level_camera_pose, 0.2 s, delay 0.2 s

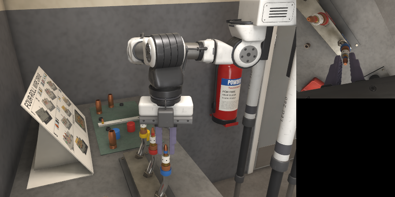R 31 315 462, 0 100 0, 100 0 -7, 16. Base. Camera 494, -1 38 92, 100 3 0
R508579365500600500600500493016 B500500500

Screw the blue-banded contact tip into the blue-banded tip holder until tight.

R508579365500600500600500497009
